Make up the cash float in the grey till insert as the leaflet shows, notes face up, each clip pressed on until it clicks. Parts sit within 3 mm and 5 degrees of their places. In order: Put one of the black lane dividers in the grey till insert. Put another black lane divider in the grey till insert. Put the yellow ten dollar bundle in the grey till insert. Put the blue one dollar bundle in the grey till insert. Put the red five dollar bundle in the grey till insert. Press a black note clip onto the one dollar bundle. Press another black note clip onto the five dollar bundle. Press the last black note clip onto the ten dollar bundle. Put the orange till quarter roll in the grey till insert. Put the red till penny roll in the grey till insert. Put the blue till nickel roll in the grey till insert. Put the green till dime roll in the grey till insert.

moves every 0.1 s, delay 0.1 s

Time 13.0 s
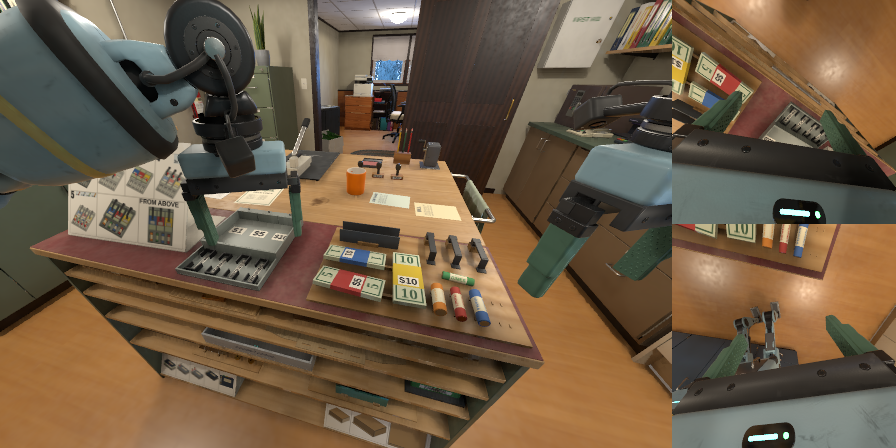C533 R558545292500600501598500517110e622496248 L467552319500600500402500482110e407525279 E490534

hold
B503498496
B510493486
B519485472
B528477458
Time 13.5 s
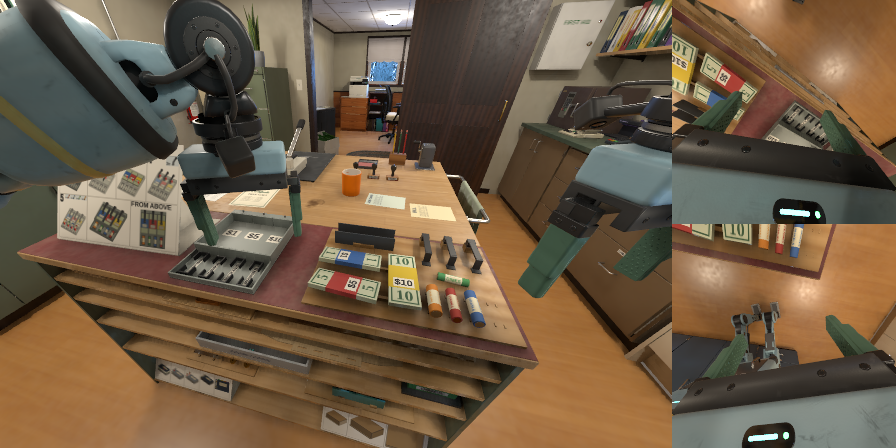C534 R566547293500600501599500516110e628498250 L474554322500600500401500484110e413527282 E490534

B535471447
B540467440
B542465436
B542464436
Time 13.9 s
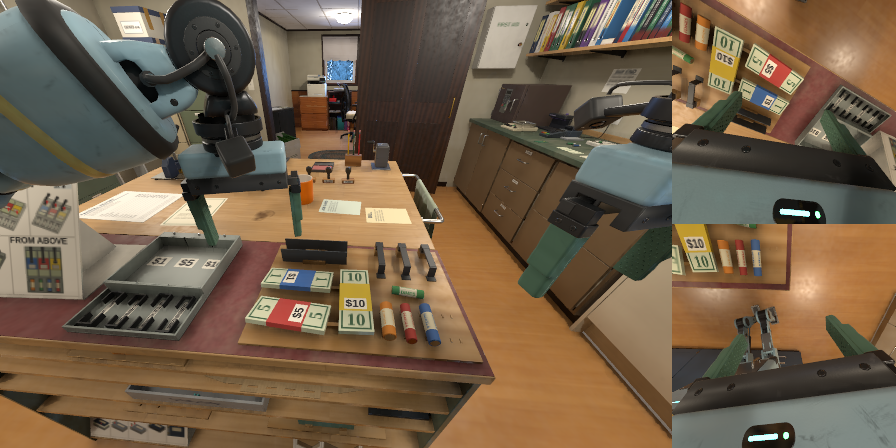C534 R566544292500600501599500515110e626495247 L475551322500600500401500485110e411524278 E490534

B540466438
B537469443
B531475452
B523481464
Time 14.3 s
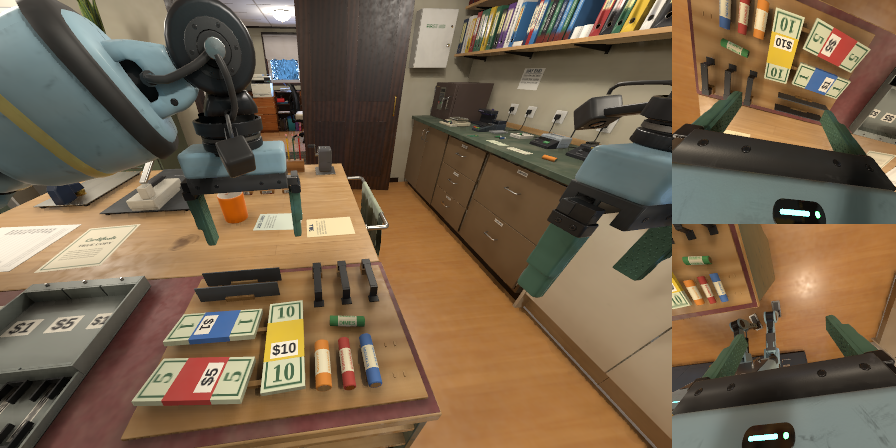C534 R561545290499600501599501515110e622496245 L470552319500600500401500484110e406525276 E490534

B514489479
B506496492
hold
hold
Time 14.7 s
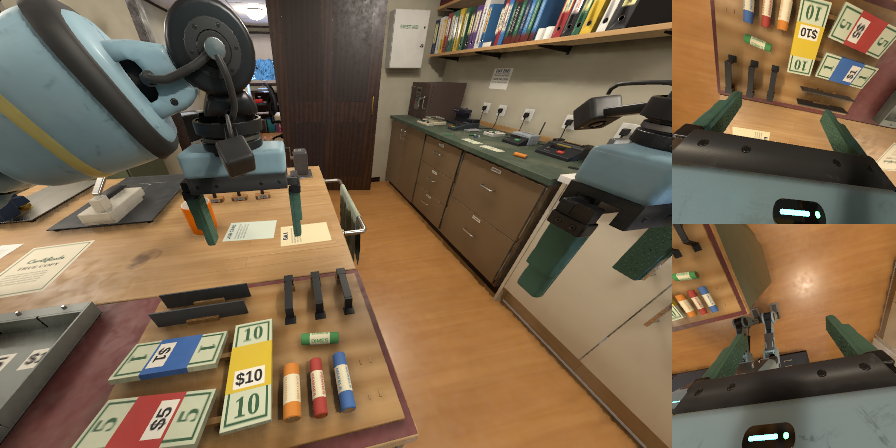C534 R563544289499600501598501517110e626495245 L471551317500600500402500482110e411524277 E490534

hold
hold
hold
hold
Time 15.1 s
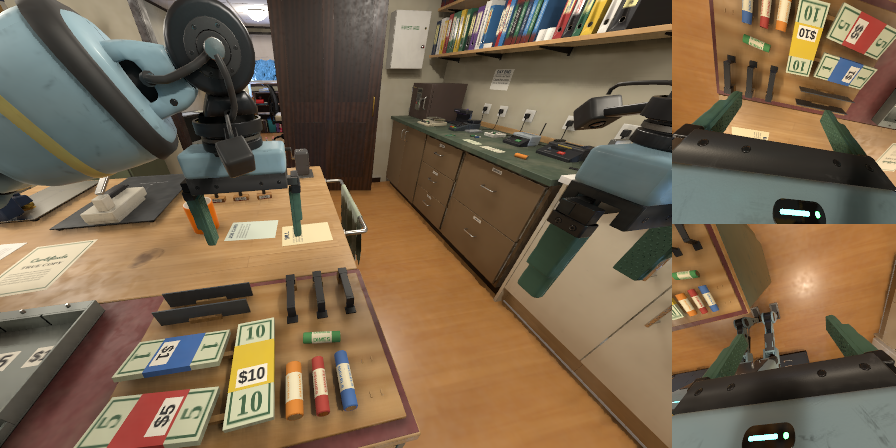C534 R563544290500600501599500517110e626495246 L472551317500600500402500483110e411524277 E490534

hold
E503501
E520507
E550518
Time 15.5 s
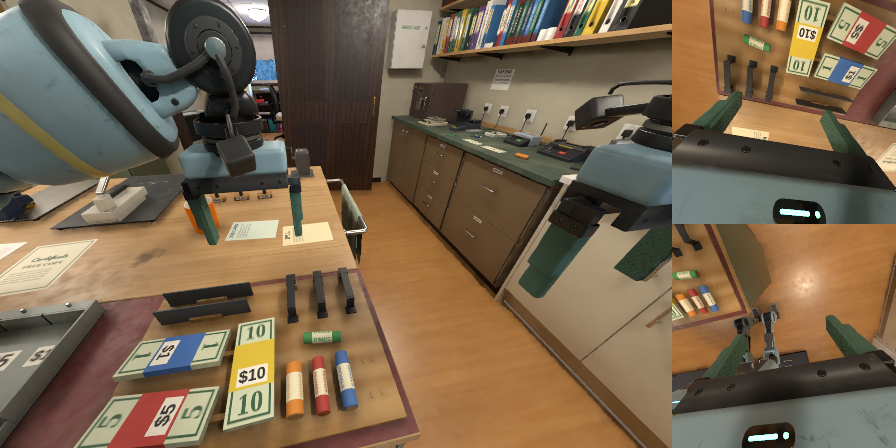C534 R563544289500600501599500517110e627495245 L472551317500600500401500483110e411524277 E490534

E584530
E610539
E619543
E611540
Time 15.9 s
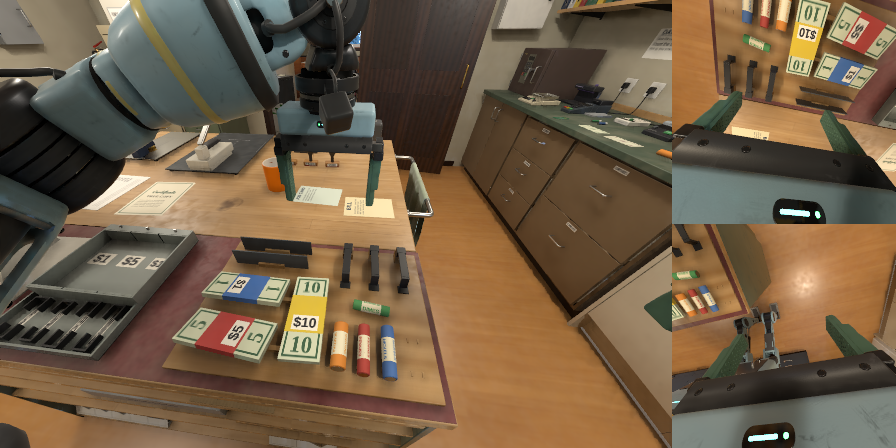C540 R578541269500600501599500488110e626492209 L498548322500600500401500512110e429521302 E510541

E585531
E551518
hold
hold
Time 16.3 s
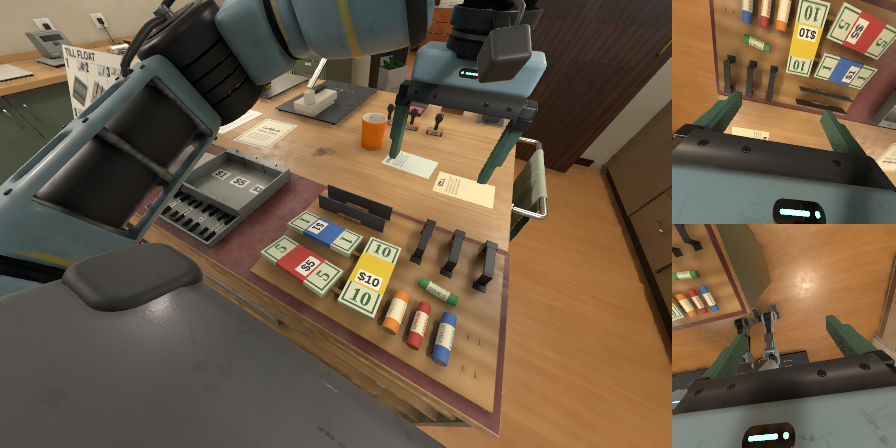C548 R587543239500600501587500450110e607494165 L534550319500600500413500550110e462523327 E531548

hold
hold
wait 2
L498502501500497500497
L496504503500494500492e493496501
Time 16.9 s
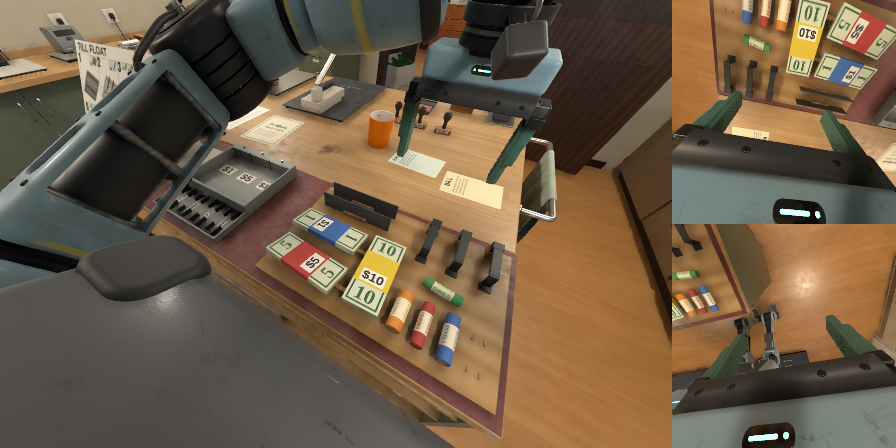C549 R587543237500600501585500447110e605494162 L536550318500600500415500552110e465522328 E532549

L495507505500491500500e489492501
L494508506500488500493e487490501
L493509507500486500500e486490501
L492511508500485500494e485492501
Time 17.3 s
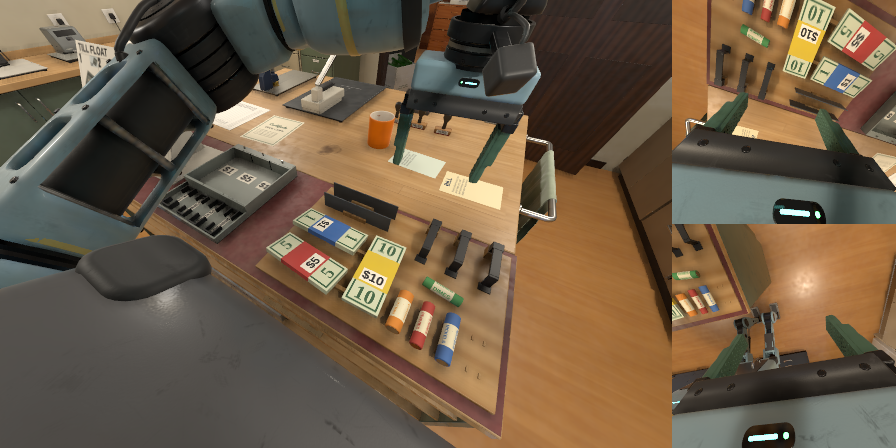C549 R587543237500600501585500447110e605494162 L534553320500600500408500538095e461520329 E532549

L492512508500485500500
L492511508500485500494
L492510508500484500500
L491510508500484500493
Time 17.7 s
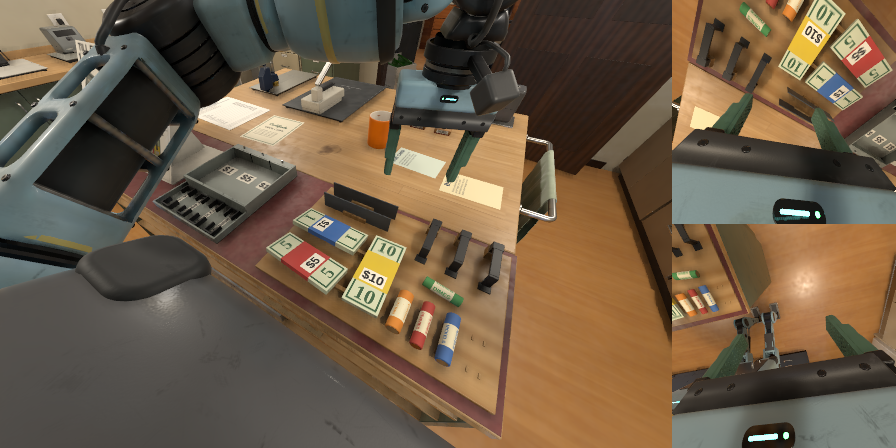C549 R587543237500600501585500447110e605494162 L531558324500600500401500516083e456519330 E532549

L491511508500485500500
L492511508500485500494e489501502
L492510508500485500500
L491510507500485500494
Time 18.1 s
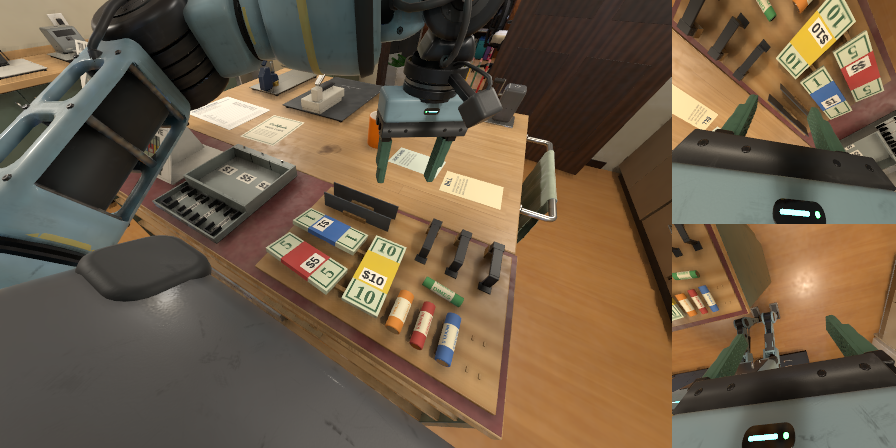C549 R587543237500600501585500447110e605494162 L527563327500600500400500493070e451520331 E532549

L491511507500485500500
L491511508500485500493
L492511508500485500500
L492511508500485500494
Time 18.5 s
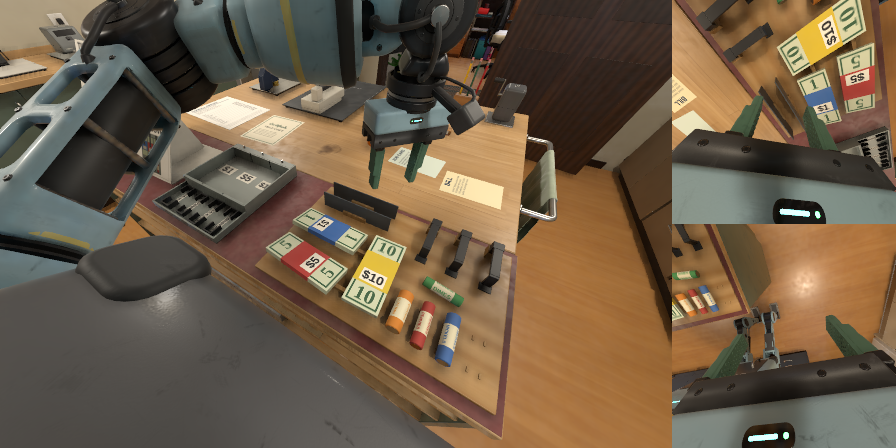C549 R587543237500600501585500447110e605494162 L523567330500600500405500470057e447522332 E532549

L492511508500485500500
L492511508500485500494
L492511507500485500500
L491511508500484500493
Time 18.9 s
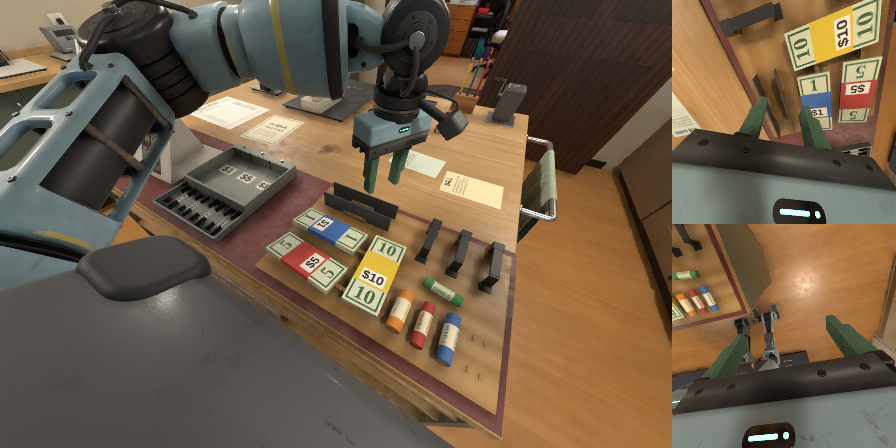C549 R587543237500600501585500447110e605494162 L520572334500600500414500449045e443524333 E532549

L492510508500485500500
L492510508500485500494e491500500
L492510508500485500500
L492510508500485500495
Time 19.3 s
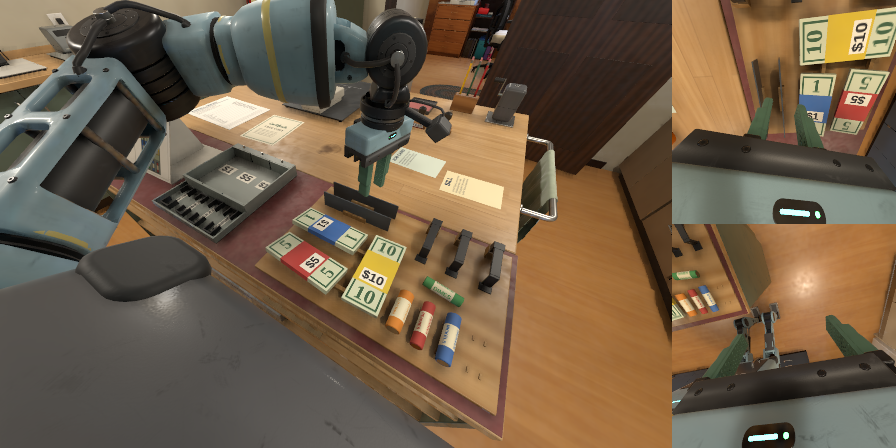C549 R587543236500600501585500447110e605494162 L516576337500600500428500431032e439525333 E532549

L492510507500486500500
L493509506500487500497
L494507505500490500500
L496505504500492500500
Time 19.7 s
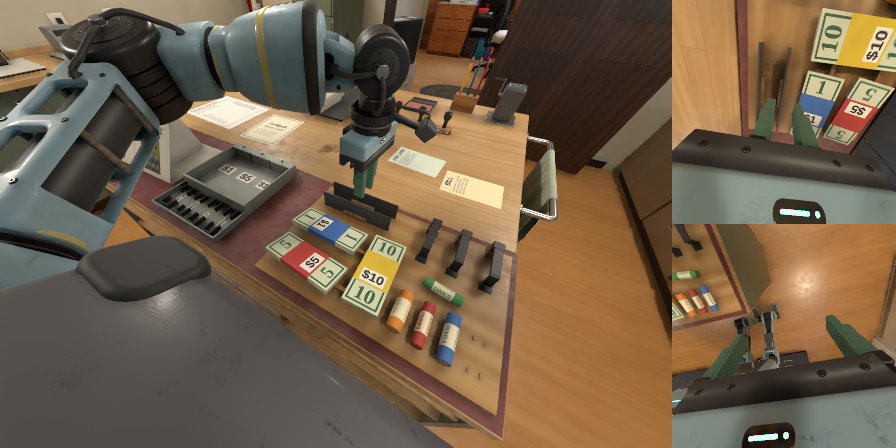C549 R587542236500600501585500447110e605493162 L513580340500600500444500417024e436526334 E532549

L498503502
hold
hold
hold
L500503500
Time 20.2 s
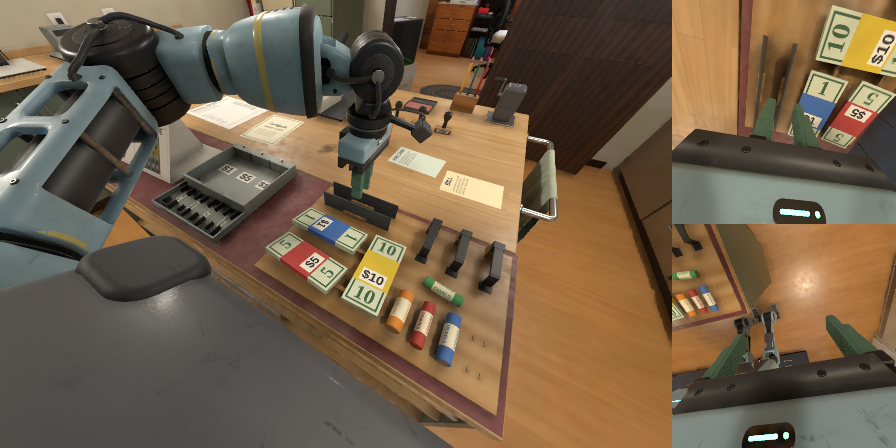C549 R587542236500600501585500447110e605493162 L512581341500600500448500415024e435527334 E532549

L501508500500500500503
L501514500
L501518500500500500496
L500519500
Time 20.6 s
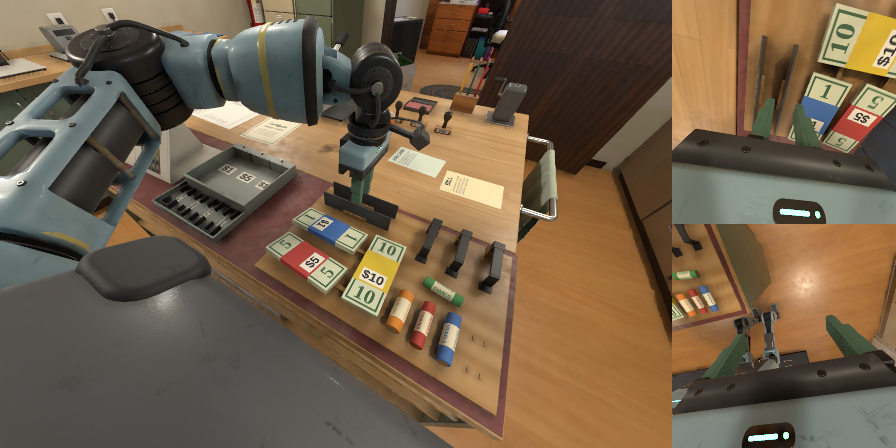C549 R587542236500600501585500447110e605493162 L512586341500600500448500415027e435529334 E532549

L500519501
L500520500
L500519500
L501515500
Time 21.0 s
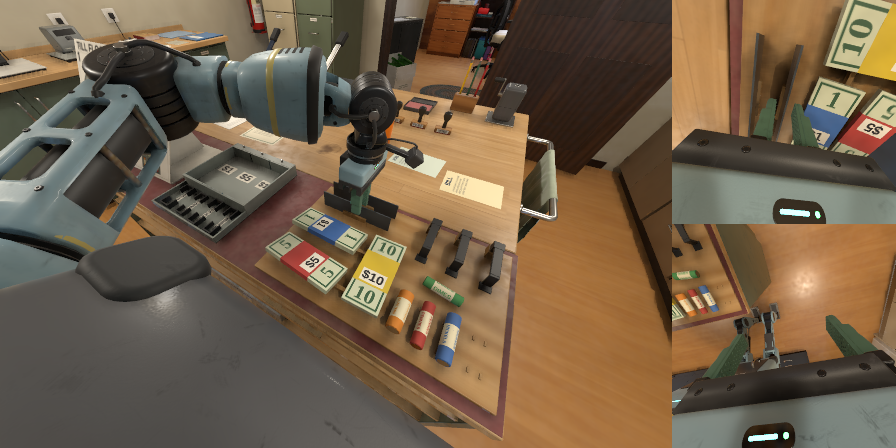C549 R587542236500600501585500447110e605493162 L512594341500600500448500415023e436533335 E532549

L501510500500500500503
L501505500
L500502500500500500496
hold
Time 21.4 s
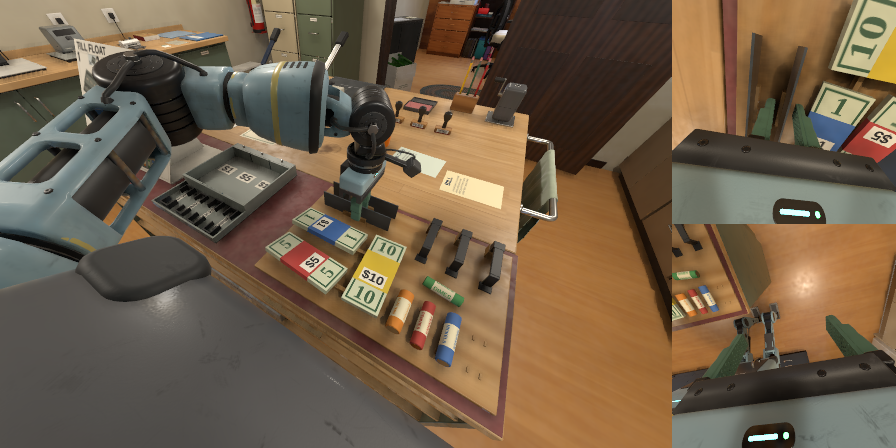C549 R587542236500600501585500447110e605493162 L512598341500600500448500415026e436535335 E532549

hold
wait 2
L500499500500500500478
hold
hold
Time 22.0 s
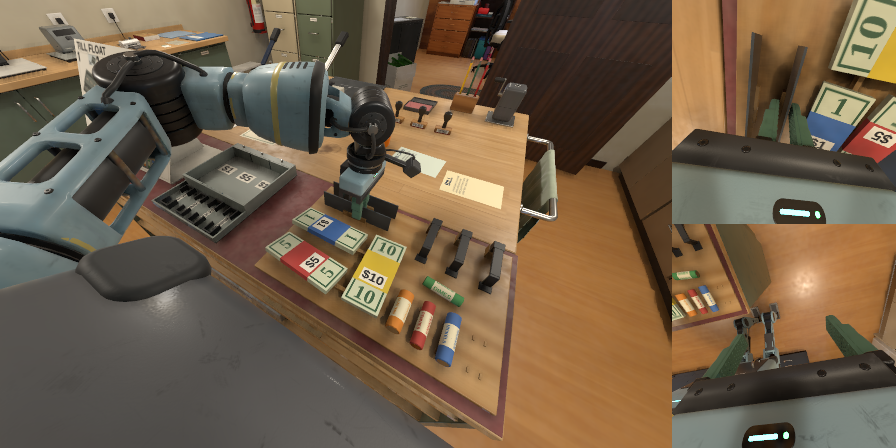C549 R587542236500600501585500447110e605493162 L512598341500600500448500415009e436535335 E532549

hold
hold
hold
L500494500
L500487500e498490498
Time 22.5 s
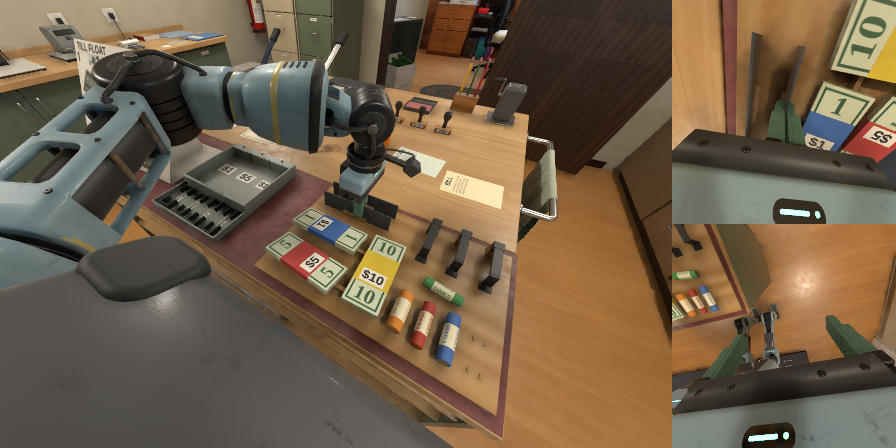C549 R587542236500600501585500447110e605493162 L512598341500600500448500415002e436535335 E532549

L497480501501500499500
L494477503501499499500
L486480506500493500500
L479483510499488500500
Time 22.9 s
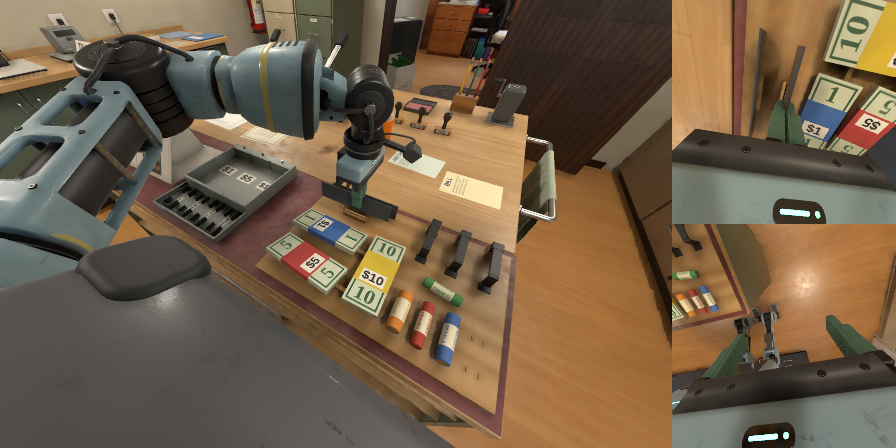C549 R587543237500600501585500447110e605494162 L511590342501600501450501414002e434532335 E532549

L474488512500485500500
L471490514500484500500
L470490515500484501500
L470491515500485501500
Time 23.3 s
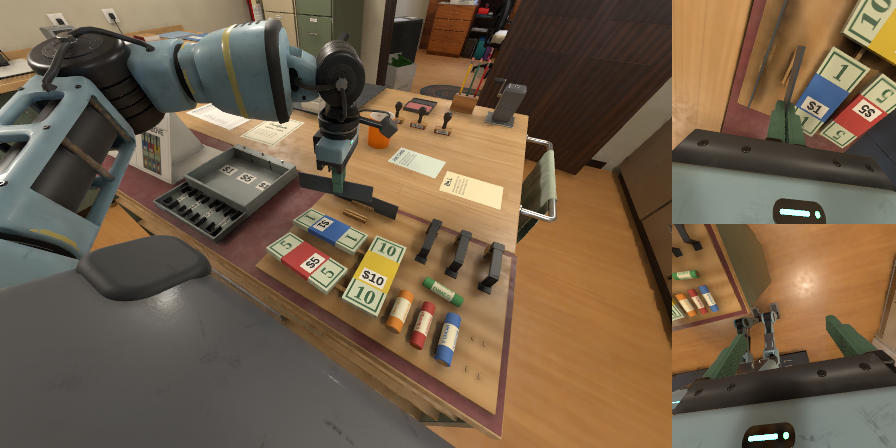C549 R587543237500600501585500447110e605494162 L499584348501600500470501404002e424530333 E532549

L471492514500485500500
L472494514500484500500e478498493
L473496514500484500500
L474498513500485500500
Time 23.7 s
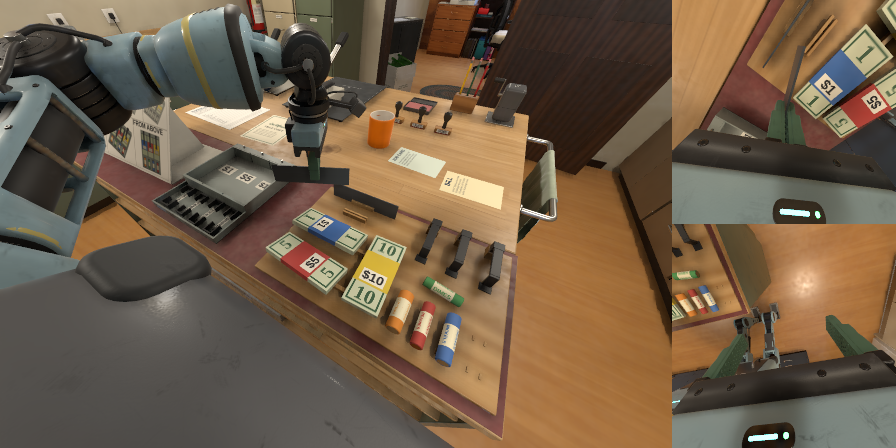C549 R587543236500600501585500447110e605494162 L486581354500600500494500400002e414529331 E532549

L474499514500485500500
L474501514500484501500
L474501513500484501500
L474500512500485500500
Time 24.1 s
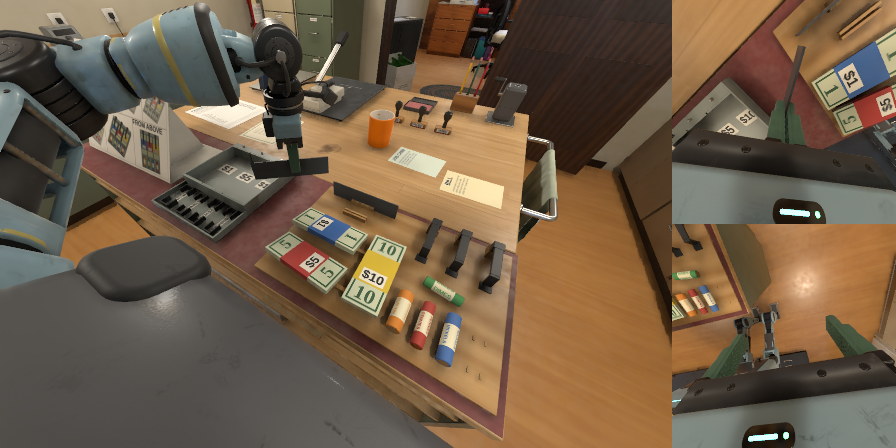C549 R587542236500600501585500447110e605493162 L475580359500600500517500401002e405531328 E532549

L474499512500485500500e483501492
L474499513500485500500
L474500514500484500500
L474502513500484500500
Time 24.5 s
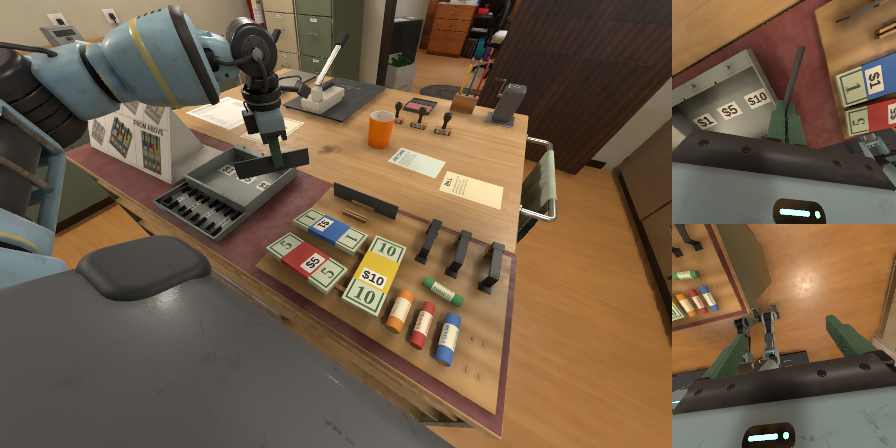C549 R587543237500600501585500447110e605494162 L464581365500600500539500408002e399532325 E532549

L475500513500485500500
L475500513500484500500
L475500513500484500500
L474500513500485501500
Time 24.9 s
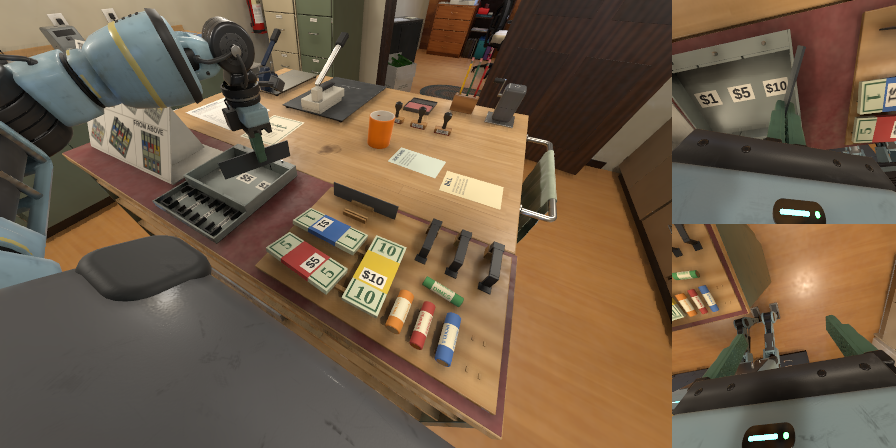C549 R587543237500600501585500447110e605494162 L452581371501600500560500420002e393535322 E532549

L475500513500485501500
L475500513500485500500
L476500512501485500500
L477500511501486500500e494498495
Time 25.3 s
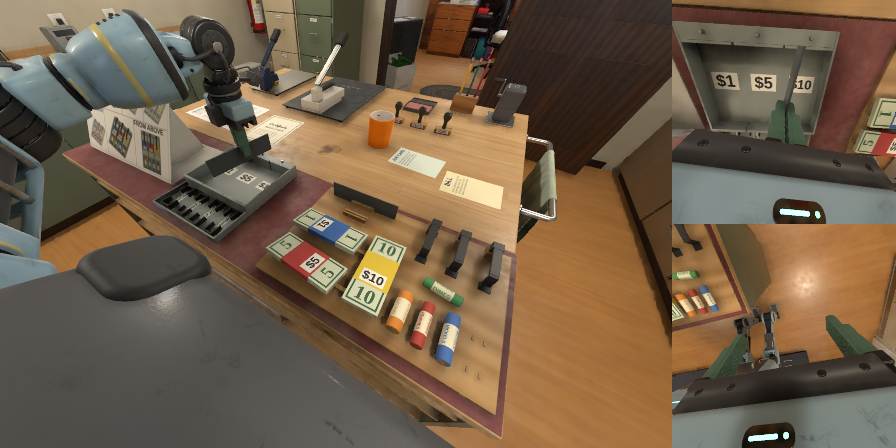C549 R587543237500600501585500447110e605494162 L441581376500600500577500436002e390536320 E532549

L482500509500490500500
L487499507500493500500
L494500503500496500500
L498500501
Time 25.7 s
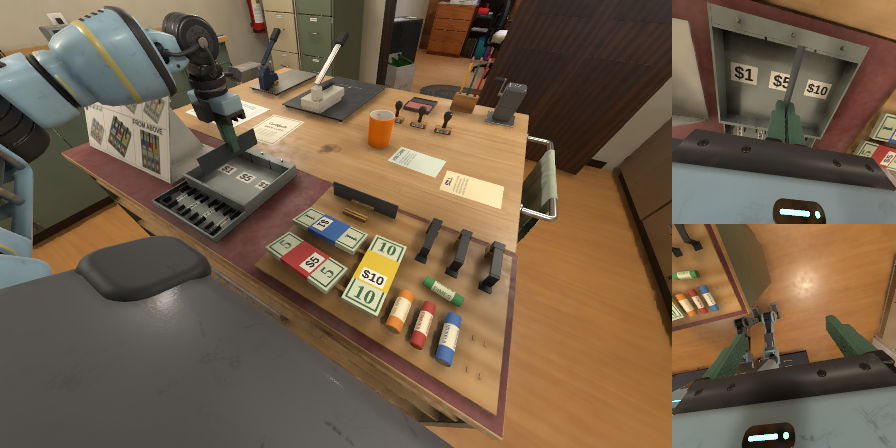C549 R587542236500600501585500447110e605493162 L434580380500600500585500448002e388535318 E532549

L500500500
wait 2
L498501501
L496503503
L493505504
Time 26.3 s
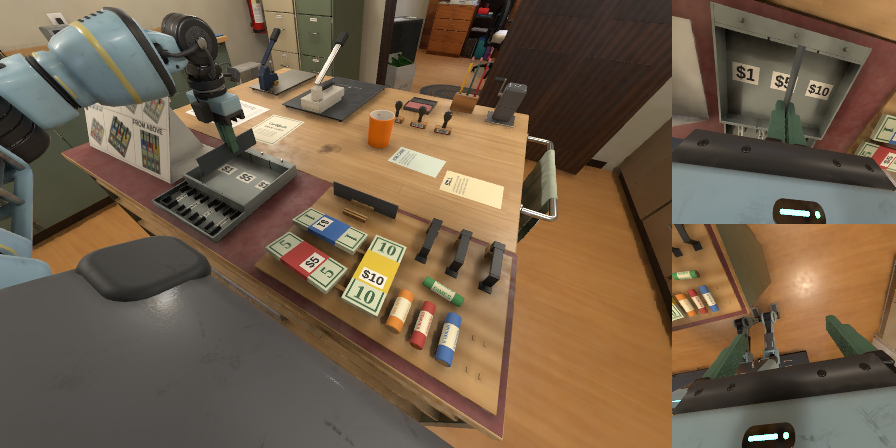C549 R587542236500600501585500447110e605493162 L434581380500600500585500448002e388535318 E532549

L491506505
L490507506
L490507507500500501500
L489508507
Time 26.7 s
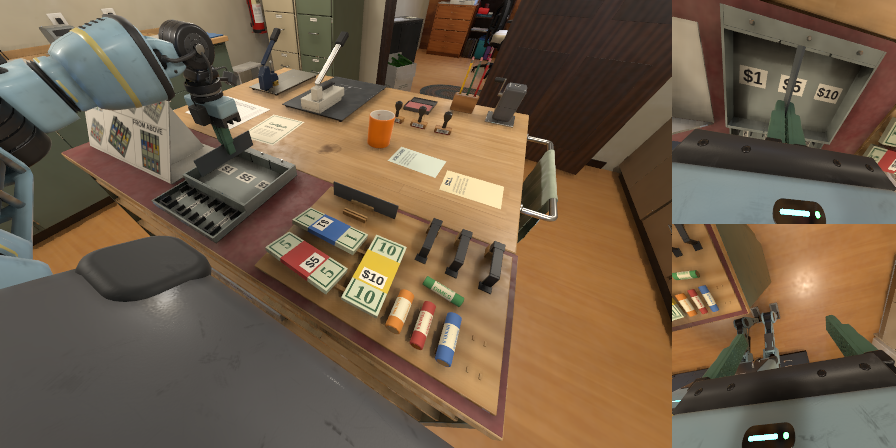C549 R587542236500600501585500447110e605493162 L430584382500600500585500448002e387536318 E532549

L490509506
L492509504
L495509503
L498509502
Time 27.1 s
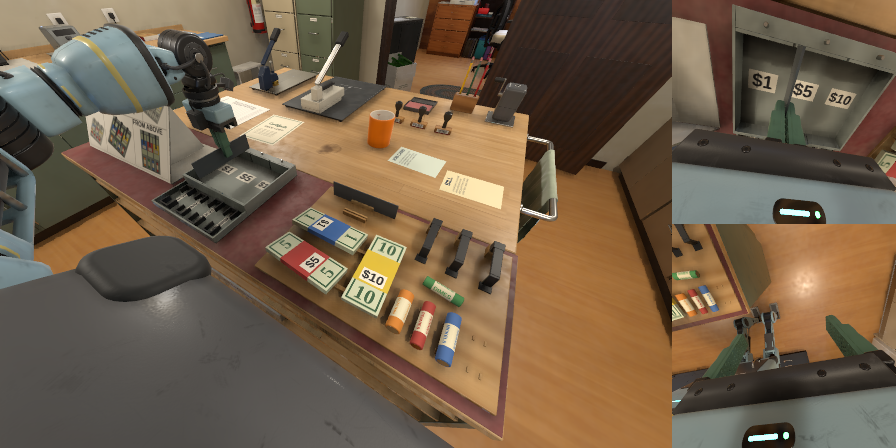C549 R587542236500600501585500447110e605493162 L426587385500600500585500448002e387538318 E532549

L500507501
L500504500
hold
hold
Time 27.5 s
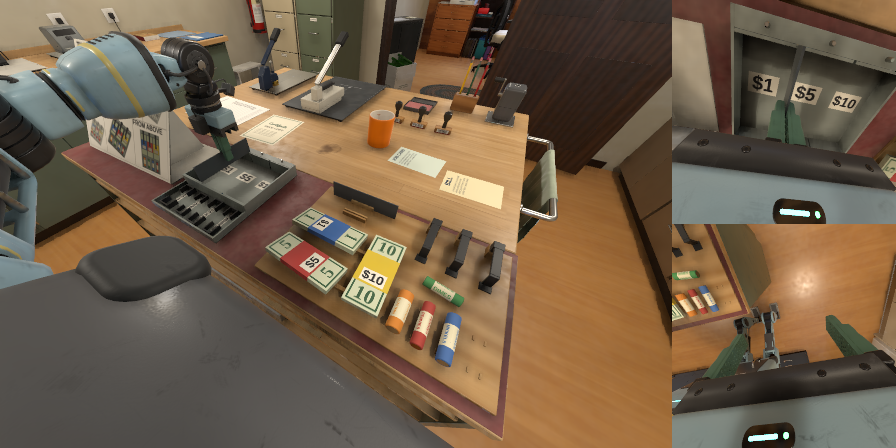C549 R587542236500600501585500447110e605493162 L426590385500600500585500448002e387538318 E532549

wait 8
L500501500
hold
L500502500
hold
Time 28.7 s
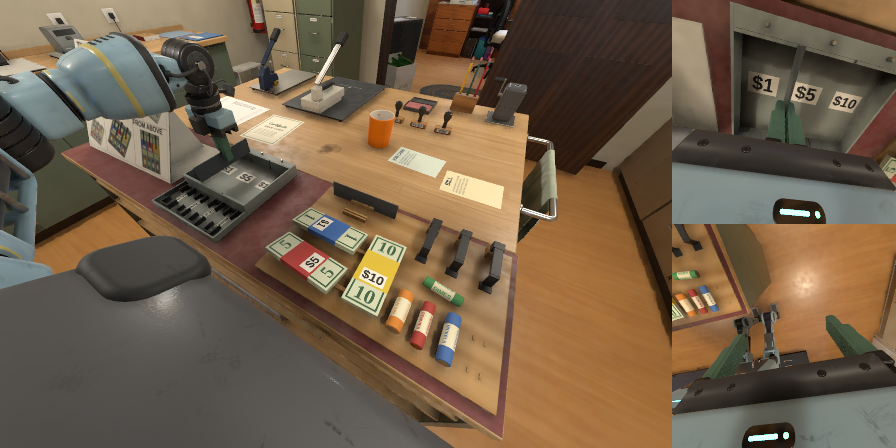C549 R587542236500600501585500447110e605493162 L426590385500600500585500448002e387539318 E532549

L500501500
L500501500
L500502500
hold
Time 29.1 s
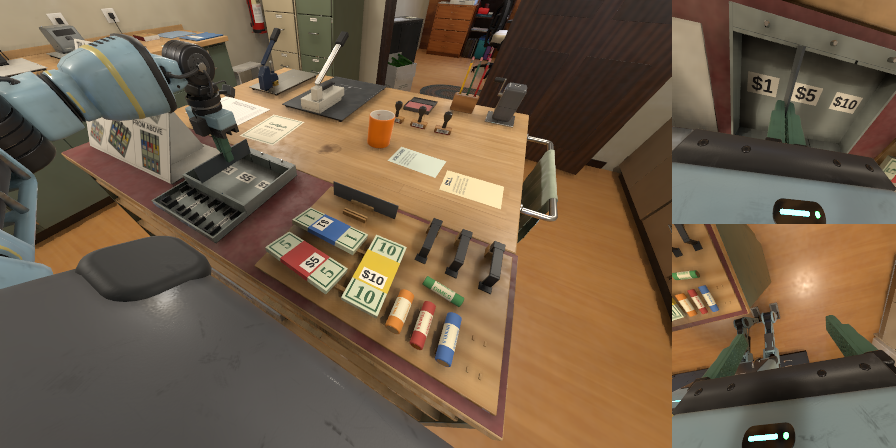C549 R587542236500600501585500447110e605493162 L426591385500600500585500448002e387539318 E532549

L500501500
L500501500
L500502500
hold
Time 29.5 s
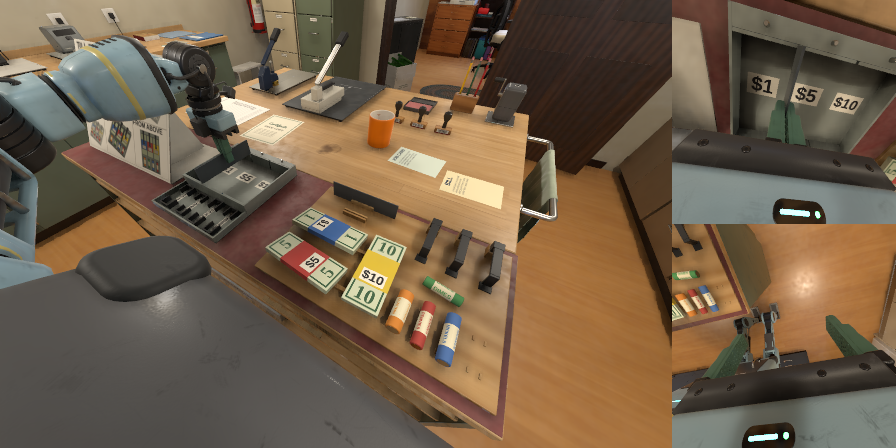C549 R587542236500600501585500447110e605493162 L426591385500600500585500448002e387539318 E532549

L500502500
L500502500
L500503500
L500503500
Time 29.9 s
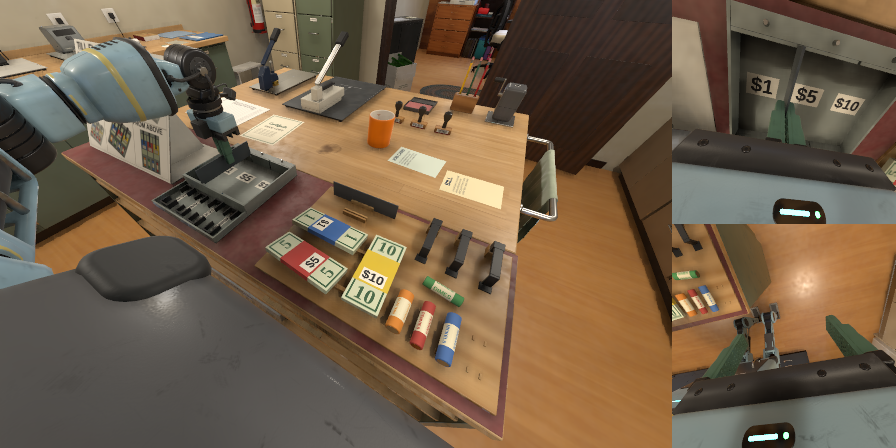C549 R587542236500600501585500447110e605493162 L426592385500600500585500448002e387539318 E532549

L500504500
L500504500
L500504500
L500504500
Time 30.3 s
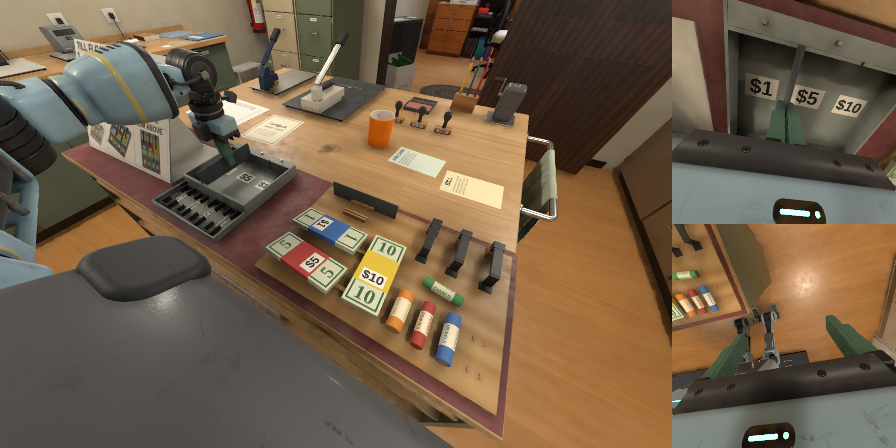C549 R587542236500600501585500447110e605493162 L426594385500600500585500448002e387540318 E532549

L500505500
L500505500
L500504500
L500504500
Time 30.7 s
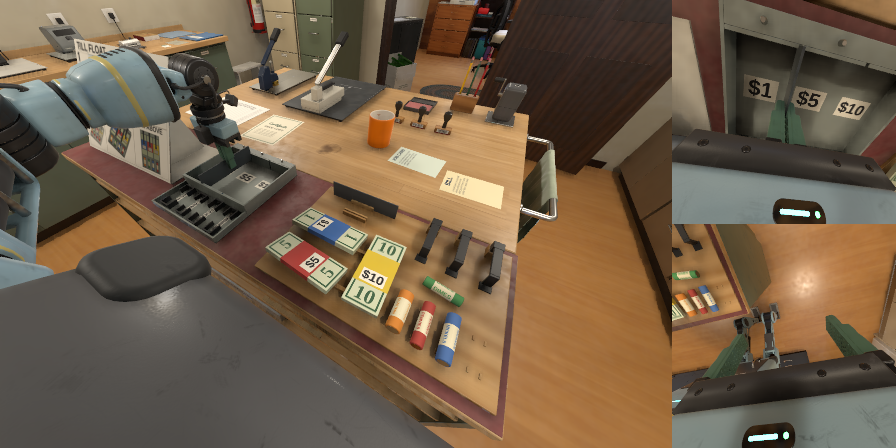C549 R587542236500600501585500447110e605493162 L426596385500600500585500448002e387540318 E532549

L500504500
L500503500
L500503500
hold
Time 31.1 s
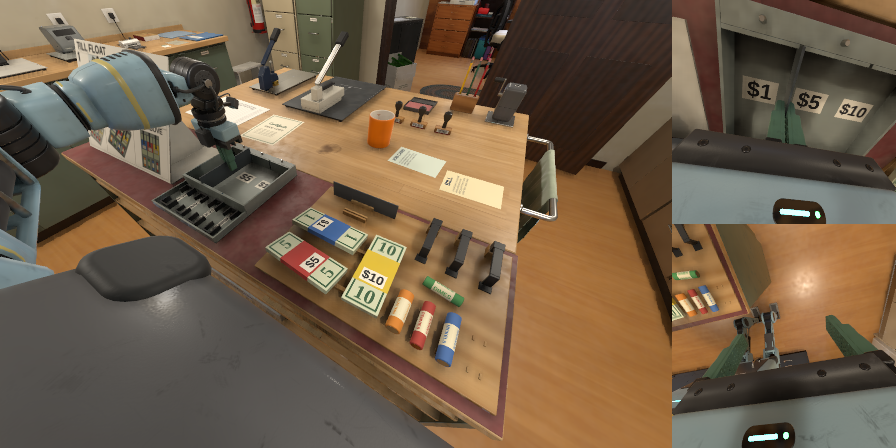C549 R587542236500600501585500447110e605493162 L426598385500600500585500448002e387540318 E532549

L500502500
hold
L500501500
L500501500
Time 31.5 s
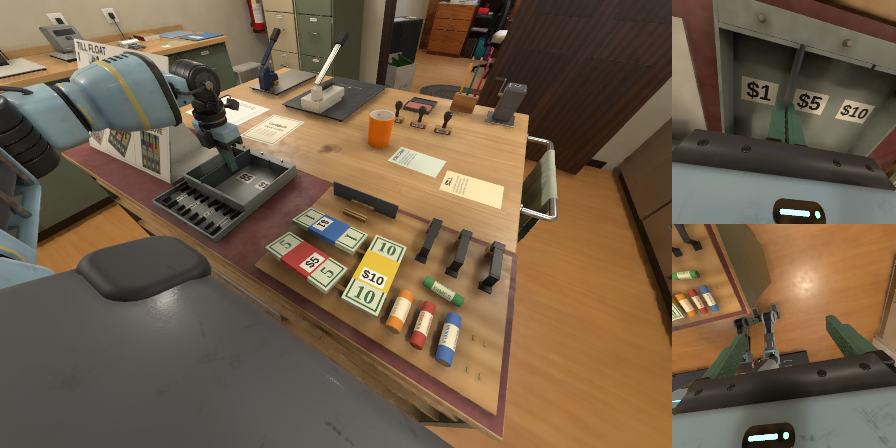C549 R587542236500600501585500447110e605493162 L426598385500600500585500448002e387541318 E532549

L500501500
hold
hold
L500501500500500500520
hold
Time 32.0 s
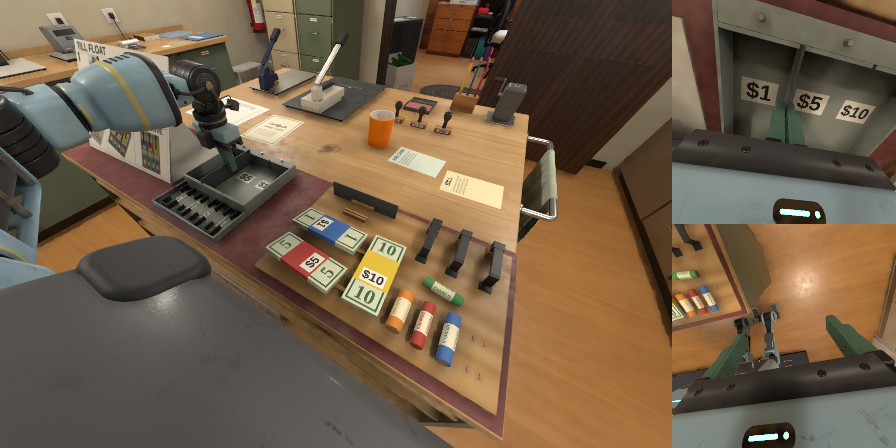C549 R587542236500600501585500447110e605493162 L426599385500600500585500448002e387541318 E532549

L500500500
hold
hold
hold
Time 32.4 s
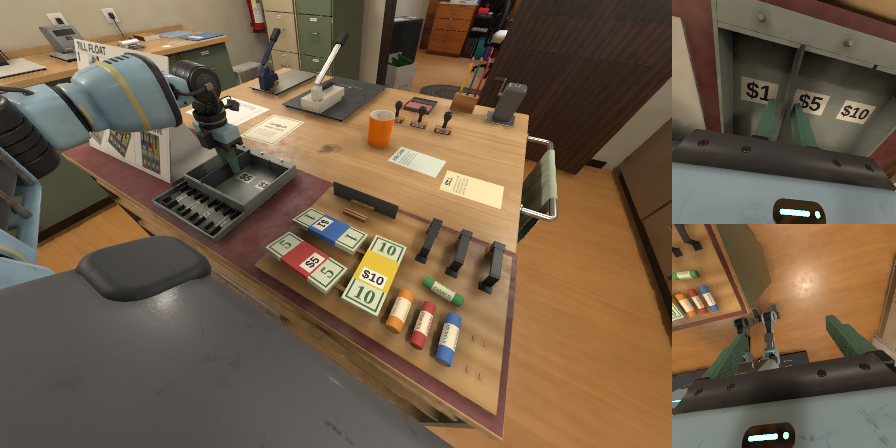C549 R587542236500600501585500447110e605493162 L426599385500600500585500448022e387541318 E532549

L500493500
L500486500
L500479500
L501474500
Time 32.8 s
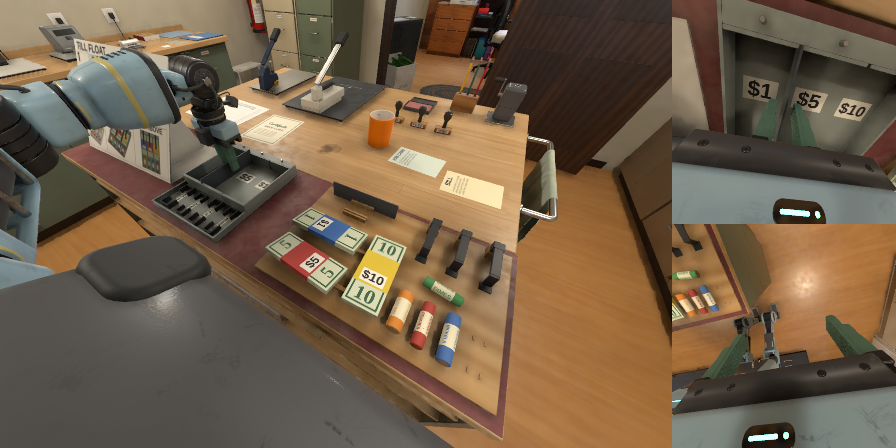C549 R587542236500600501585500447110e605493162 L426596385500600500585500448022e387540318 E532549

L505473499499501500500
L509477496499503500500
L517485493500508500500e504492502
L524493490500513500500
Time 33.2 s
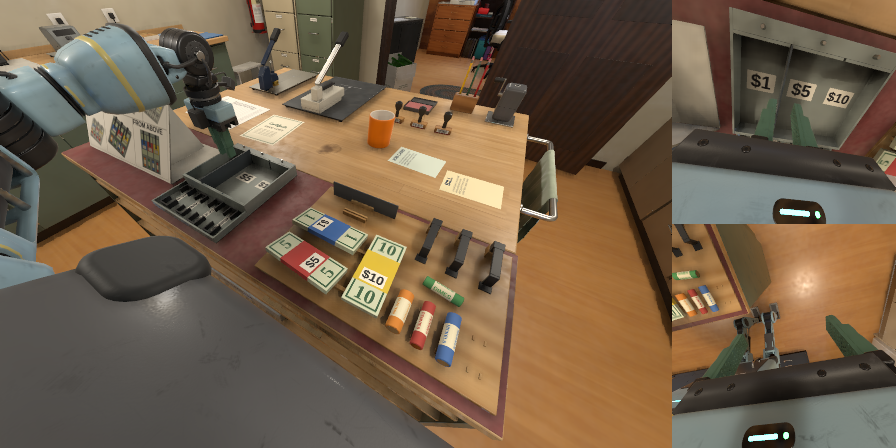C549 R587542236500600501585500447110e605493162 L428585384500600500584500446022e388538319 E532549

L529497489500516500500
L530500488499516500500
L530499489500515500500
L530498489500515500500
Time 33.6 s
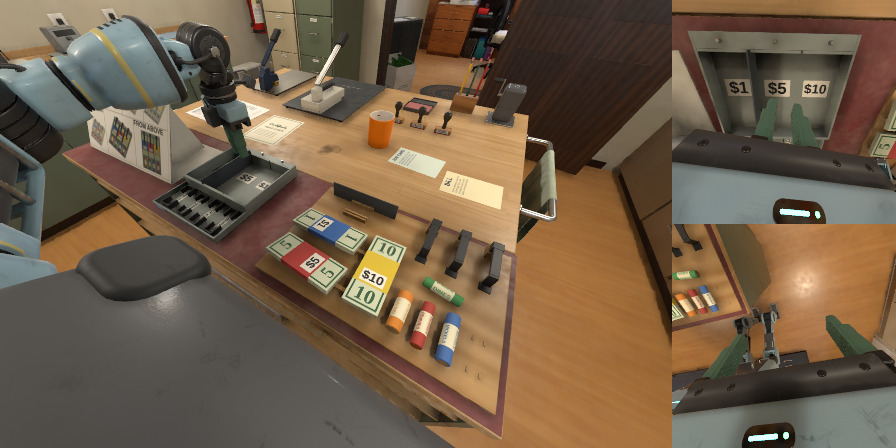C549 R587543237500600501585500447110e605494162 L439584380500600500571500429022e391536321 E532549

L531498488500516499500
L531499488500516499500e512495507
L531499489500515500500
L531499489500515500500
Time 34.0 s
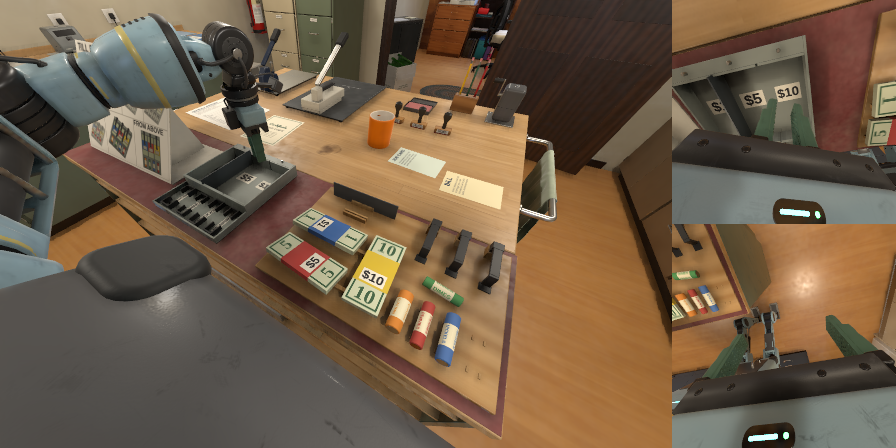C549 R587543237500600501585500447110e605493162 L453583375500600500552500415022e395535323 E532549

L531500489499516500500
L531499489500516500500e517493507
L531499489500515500500
L531498488500515499500
